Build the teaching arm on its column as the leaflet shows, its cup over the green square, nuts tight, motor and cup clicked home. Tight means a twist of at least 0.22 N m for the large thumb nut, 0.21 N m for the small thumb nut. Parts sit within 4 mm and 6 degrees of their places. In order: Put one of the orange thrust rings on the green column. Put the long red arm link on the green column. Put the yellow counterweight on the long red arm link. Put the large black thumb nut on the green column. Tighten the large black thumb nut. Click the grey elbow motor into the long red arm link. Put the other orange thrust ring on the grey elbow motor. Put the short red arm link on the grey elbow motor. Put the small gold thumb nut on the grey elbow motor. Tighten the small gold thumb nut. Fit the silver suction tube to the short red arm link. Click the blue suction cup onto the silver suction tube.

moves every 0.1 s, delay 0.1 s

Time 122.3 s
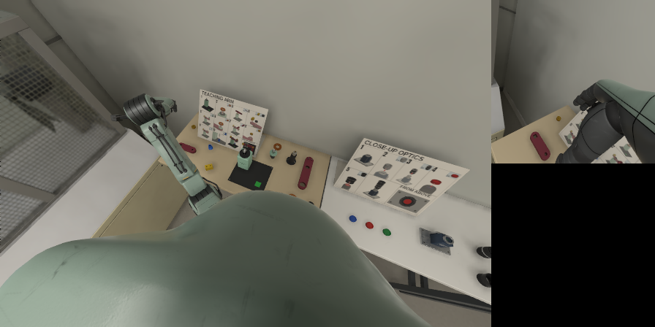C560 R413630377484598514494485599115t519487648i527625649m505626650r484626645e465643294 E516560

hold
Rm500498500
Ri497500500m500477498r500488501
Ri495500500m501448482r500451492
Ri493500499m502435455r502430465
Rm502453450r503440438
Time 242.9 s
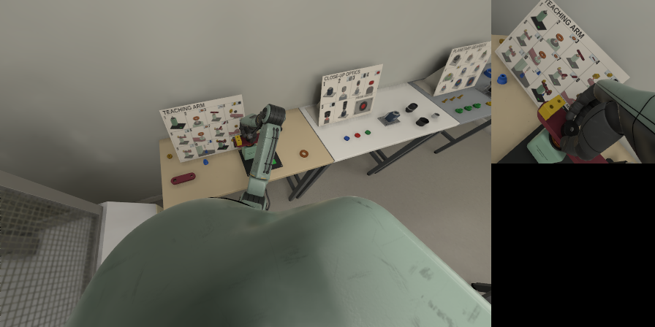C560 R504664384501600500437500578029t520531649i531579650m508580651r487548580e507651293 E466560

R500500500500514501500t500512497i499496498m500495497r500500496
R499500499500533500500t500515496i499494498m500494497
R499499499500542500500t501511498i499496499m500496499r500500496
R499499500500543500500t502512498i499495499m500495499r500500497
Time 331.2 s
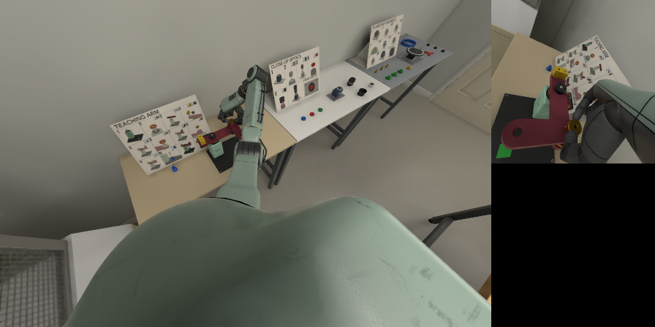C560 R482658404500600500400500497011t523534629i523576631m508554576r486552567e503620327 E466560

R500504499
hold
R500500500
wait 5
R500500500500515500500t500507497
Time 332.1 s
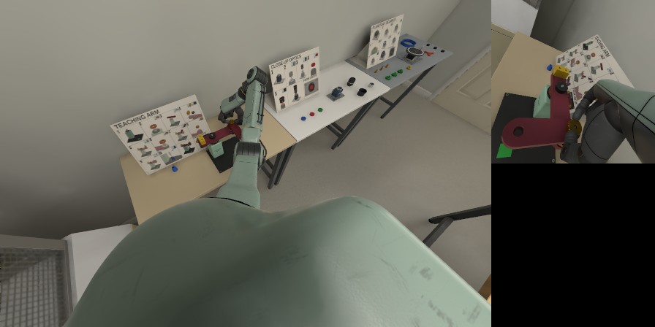C560 R482659404500600500400500497011t522534629i523576631m508554576r486552567e503621327 E466560

R500500500500530500500t500508496i502491496
R500500499500536501500
R500500500500539501500
R500500500500541500500
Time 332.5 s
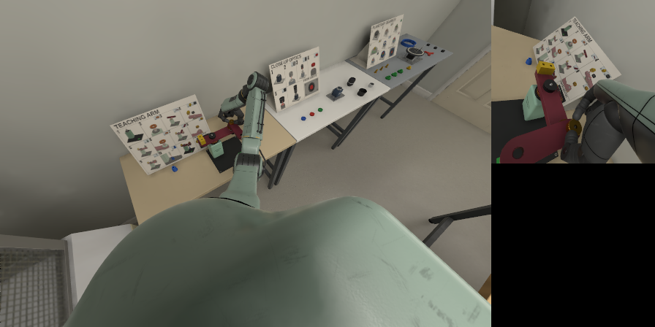C560 R482659404500600500405500533011t522535629i524576631m508554576r486552567e502631319 E466560

R500500499501541500500
R500500499501541500500
R500500499500541499500
R500500499500540499500
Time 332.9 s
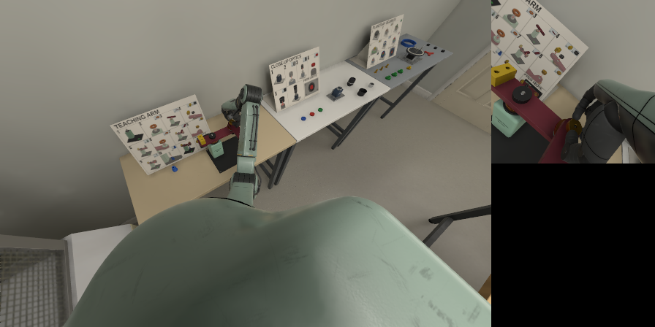C560 R482659404500600500443500582011t521535629i524576631m508554576r486552567e498642306 E466560

R499500499500540500500
R499500499500540500500
R500500499500540499500
R500500499500541499500
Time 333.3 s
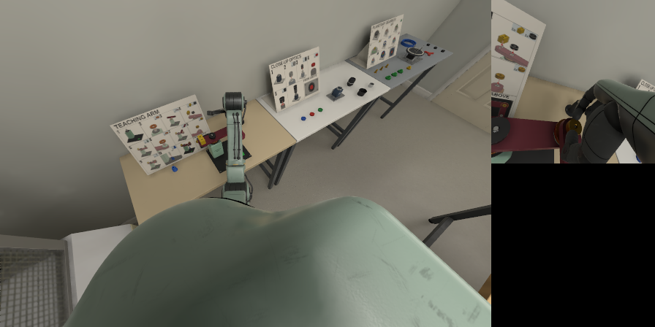C560 R482659404499600500501500600011t521535629i524577631m508554576r486552567e490647301 E466560

R499500499500541499500
R499500499499542499500
R499500499499542499500
R499500499499542499500
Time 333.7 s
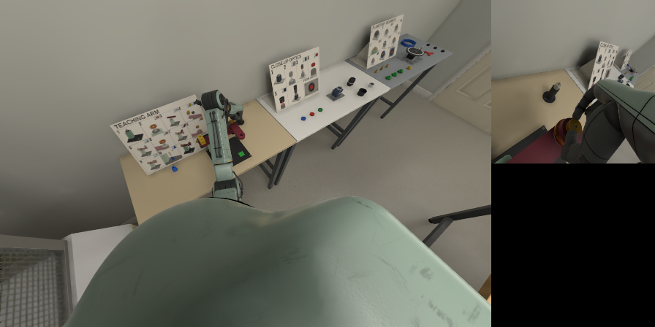C560 R482659404499600500561500580011t522535629i524577631m508554576r486552567e482644304 E466560

R499500499499542499500t501506497
R499500499499530499500t500503499i500496499
R499500499499513499500t500499500i500500501
R499500499499491500500i500501500
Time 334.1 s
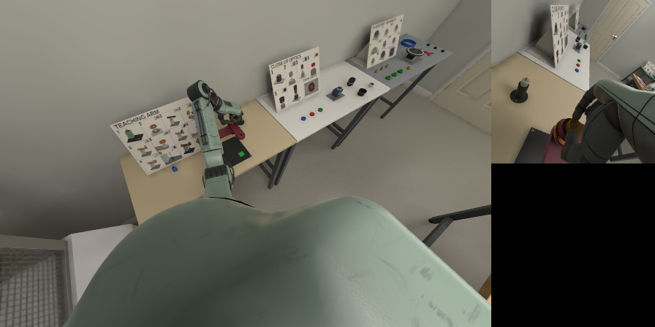C560 R482659404500600501594500534011t522535629i524577631m508554576r486552567e475635312 E466560

R499500499499471500500t500499500
R500500499500461500500t500499500i500501499
R500500499500458500500t500497500i500502499
R500500499500458500500t500497500i500503499
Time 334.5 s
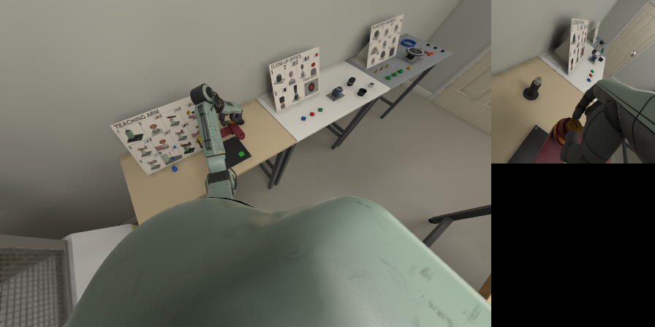C560 R482659404500600500578500563013t522534629i524579631m508554576r486552567e478641307 E466560

R499500500500459500500t500498500
R500500500501460501500m500500501r500499501
R500500500501460501500i499500500m500499506r500498506
R501500500500460501500m500500507
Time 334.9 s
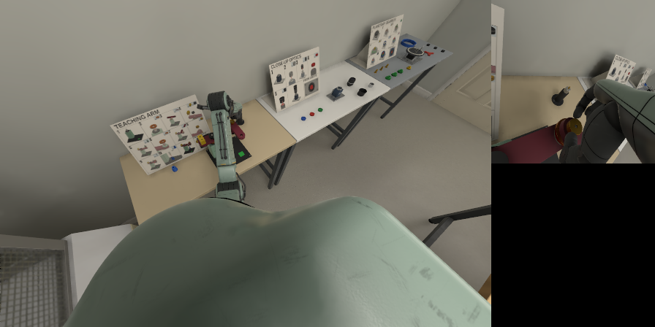C560 R482659404501600499526500597017t522531629i524582630m508554576r486551567e486646301 E466560

R501499500500460501500m500500507r500499506
R500499500500459501500m500500507r500499507
R500500500500459501500m500499506r500499506
R501500501500459501500t500502500i500498500m500499505r500499505
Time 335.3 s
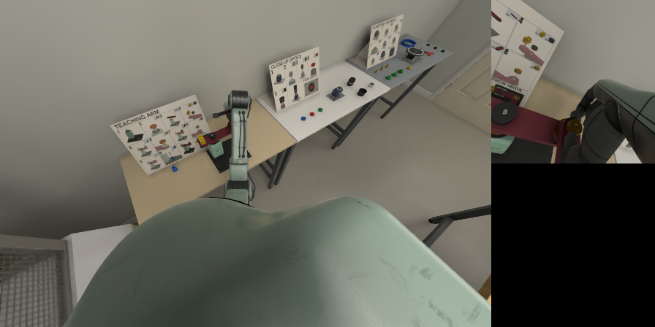C560 R482659404501600500465501594017t522531629i523581630m508553585r487549575e494645303 E466560

R501500500500458501500t501505500i501495500r500500502
R500499500499458501500
R500499500499468501500i500496500
R500500501t500499499i500499499
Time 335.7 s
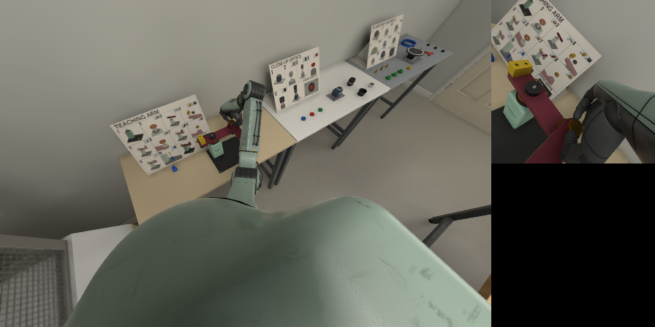C560 R482660404501600500416501555011t522534629i524578631m508552590r487548580e501637313 E466560

R500501500500508501500t499502498i500496498m500500498r500500498
R500501500500528500500t499506497i501494497m500499496r500500496
R500500500500539500500t500507497i501493497
R500500500500541500500t500508497i501491497m500500496r500500496
